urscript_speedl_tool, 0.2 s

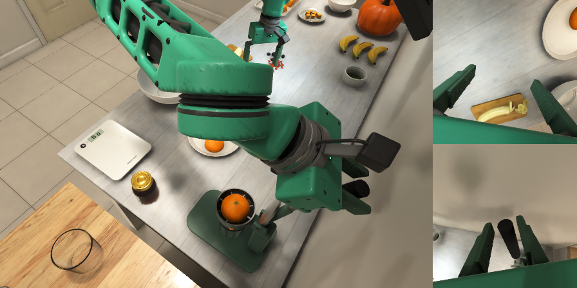R 199 319 150, 78 62 -8, -21 14 -97, 40. L 167 591 772, -5 100 -8, -97 -7 -25, 104. Base. Camera 1564, 2 82 58, 100 -2 0

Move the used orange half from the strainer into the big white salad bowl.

speedl(in_tool([0.000, 0.000, 0.000, 0.00, 0.00, 0.00]), a=5) # right
rq_move(157) # right
speedl(in_tool([0.000, 0.000, 0.000, 0.00, 0.00, 0.00]), a=5) # left
rq_move(0) # left
set_base([0.000, 0.000, 0.00])
